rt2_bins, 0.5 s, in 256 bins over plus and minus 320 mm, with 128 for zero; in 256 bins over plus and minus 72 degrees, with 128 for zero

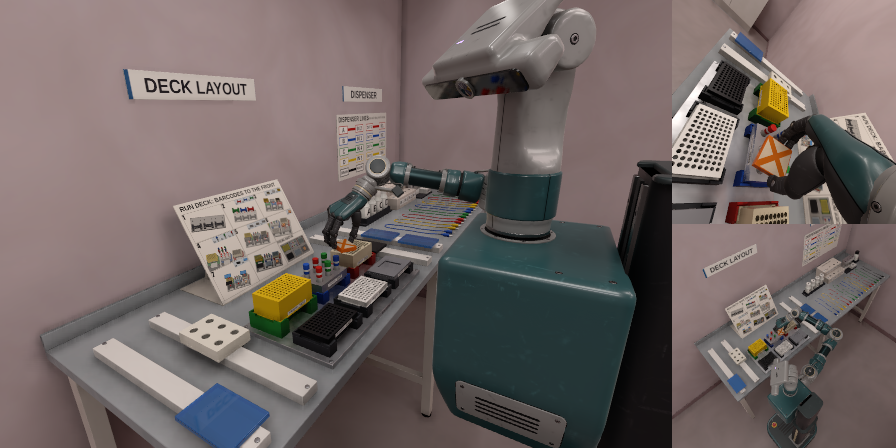R 501 -321 150, 20 5 -98, 33 94 11, 47, tips 15 13 124, 24 75 126, 7 75 125, -10 42 56, -22 42 51. Base. Camera 18 442 489, 52 -80 -30, -84 -54 -4

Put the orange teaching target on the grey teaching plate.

0 102 89 116 130 122 157 169 128 128 128 128 128 128 128 128 128 128 128 128 128 128 128 128 128 128
